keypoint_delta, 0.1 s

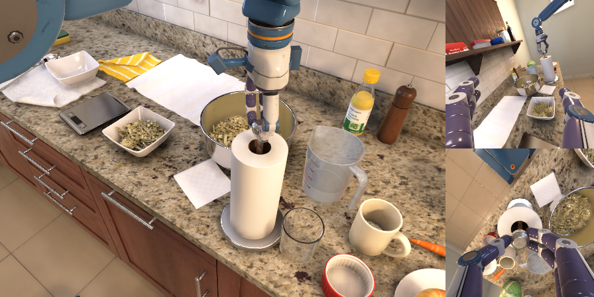R 62 345 416, 1 100 0, -13 0 99, 23, tips 0 -22 145, 12 19 146, -12 19 146. L -460 289 760, 97 6 -22, -22 40 -89, 126, tips 0 75 145, 12 -74 147, -12 -74 147. Camera 633, 0 69 72, 100 1 0

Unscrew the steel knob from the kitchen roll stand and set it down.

R501500501511500520489500480t500512496i500490497m500492497 L501501500499499501499499501
